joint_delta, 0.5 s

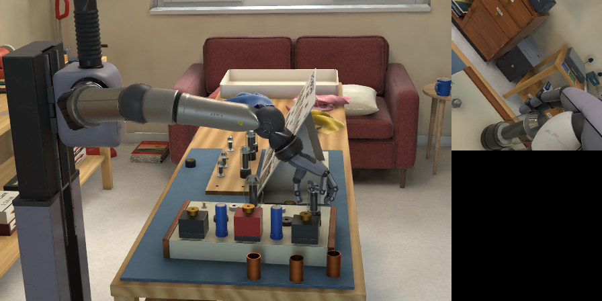R joints 112 47 50 51 -62 -45 -3, 657 -376 116, 0 -1 -100, 100 0 0, 46, tips 12 10 104, 20 68 105, 6 68 105, -8 34 55. Torso joints 731. Base. Camera 669 -1846 718, -13 94 -31, 99 13 -3

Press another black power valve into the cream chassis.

R594491485512499422519501t500499500i500501500m500501500r500500500 B500500500
